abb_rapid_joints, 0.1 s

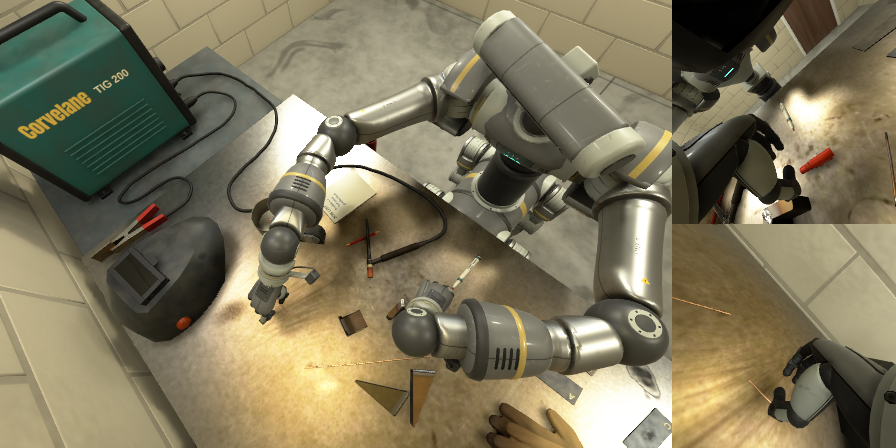R joints 125 29 -81 59 -109 62 -156, 898 -172 38, 0 1 -100, 99 16 0, 9, tips 14 24 91, 15 55 92, 5 37 62, -9 34 56, -18 33 50. L joints 134 23 -96 74 131 -110 -119, 654 83 54, 0 0 -100, 100 9 0, 13, tips 14 -22 90, 14 -58 91, 5 -36 63, -8 -34 56, -18 -33 50. Torso joints 111. Camera 838 55 745, -24 -35 -90, -70 70 -9
T_ROB_R: MoveAbsJ [124.5,28.8,-81.4,59.4,-108.8,62.4,-155.8], vmax, fine, tool0;
T_ROB_R: g_MoveTo 9.1;
T_ROB_R: Set_thumb [14.5,24.1,90.5];
T_ROB_R: Set_index [14.6,54.9,91.9];
T_ROB_R: Set_middle [5.2,36.6,62.2];
T_ROB_R: Set_ring [-8.7,33.9,55.5];
T_ROB_R: Set_little [-17.8,32.6,50.3];
T_ROB_L: MoveAbsJ [134.1,23.1,-95.8,74.2,130.6,-109.7,-118.6], vmax, fine, tool0;
T_ROB_L: g_MoveTo 12.9;
T_ROB_L: Set_thumb [14.0,-21.5,90.4];
T_ROB_L: Set_index [14.2,-57.9,91.1];
T_ROB_L: Set_middle [5.2,-36.2,62.5];
T_ROB_L: Set_ring [-8.5,-33.8,55.8];
T_ROB_L: Set_little [-18.2,-33.0,49.6];
Set_torso [111.3];

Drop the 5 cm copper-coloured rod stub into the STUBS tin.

T_ROB_R: MoveAbsJ [122.1,29.3,-82.2,60.7,-110.4,60.0,-154.3], vmax, fine, tool0;
T_ROB_R: g_MoveTo 8.7;
T_ROB_R: Set_thumb [14.2,24.0,90.0];
T_ROB_R: Set_index [14.1,54.4,92.1];
T_ROB_R: Set_middle [5.1,36.1,62.4];
T_ROB_R: Set_ring [-8.8,33.9,55.4];
T_ROB_R: Set_little [-17.4,32.5,50.6];
T_ROB_L: g_MoveTo 13.0;
T_ROB_L: Set_thumb [14.1,-21.1,89.7];
T_ROB_L: Set_index [13.6,-57.9,91.0];
T_ROB_L: Set_middle [5.1,-36.1,62.5];
T_ROB_L: Set_ring [-8.5,-34.1,55.7];
T_ROB_L: Set_little [-18.0,-32.9,49.5];
